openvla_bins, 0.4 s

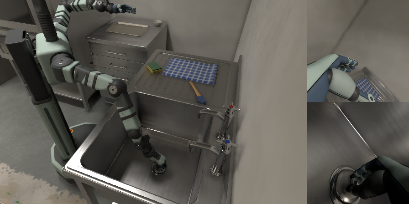R 35 346 1075, 1 75 66, 94 21 -25, 12, tips 11 24 105, 18 49 107, 3 49 105, -10 42 103. L -161 -585 1257, 64 56 -54, -77 39 -51, 81, tips 13 10 103, 18 -89 104, 3 -89 105, -11 -90 102. Camera 995, 0 -75 -66

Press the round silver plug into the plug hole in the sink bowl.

128 123 124 128 128 128 66 129 123 128 127 132 128 128 133 128 128 133 128 128 128 128 128 128 128 255 128 128 128 128 128 128 128 128 128 128 128 128
